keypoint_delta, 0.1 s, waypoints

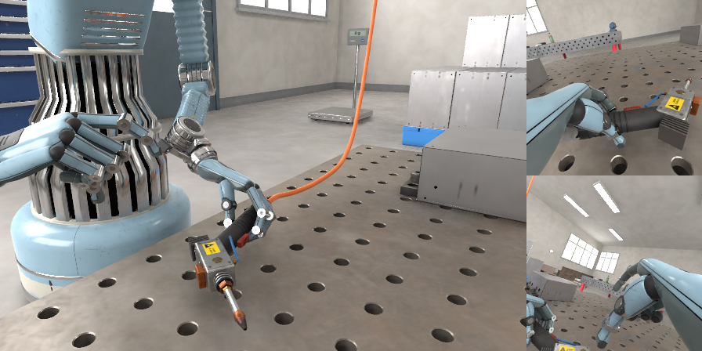R -189 151 491, 57 72 40, 79 -61 -2, 53, tips 16 36 127, 16 142 128, 7 68 82, -10 63 72, -21 61 63. L -51 324 665, -15 88 -46, -95 0 32, 27, tips 16 -70 127, 24 -116 128, 7 -111 128, -11 -107 122, -27 -116 106. Camera 378, 0 30 95, 100 1 0

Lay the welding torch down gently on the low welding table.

R501500500495502501502498500t500500500i500500500m500500499r500500500l501500500 L498526498525505500492503508t501486497i499519493m499505499r500500500l499503500
